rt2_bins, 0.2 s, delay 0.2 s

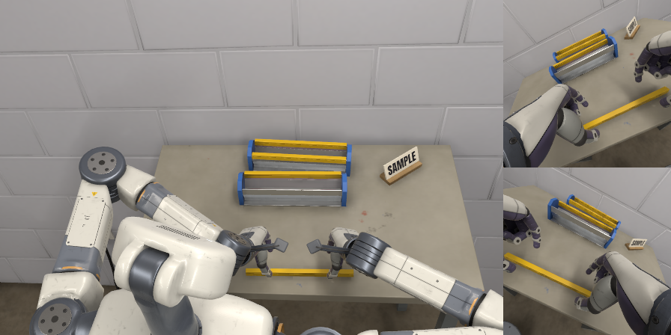R 405 -222 61, -2 26 -97, 100 10 0, 33, tips 15 13 124, 15 80 125, 7 43 74, -10 40 66, -22 40 59. L 393 -79 62, 3 -26 -96, -100 -10 0, 33, tips 15 -13 125, 15 -80 125, 6 -43 74, -10 -40 65, -21 -39 59. Camera -312 -242 1155, 66 17 -73, 16 -98 -8

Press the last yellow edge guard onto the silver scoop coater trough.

0 128 127 125 128 128 128 166 128 128 128 128 128 128 128 128 128 128 128 128 128 128 128 128 128 125 128 128 128 166 128 128 128 128 128 128 128 128 128 128 128 128 128 128 128
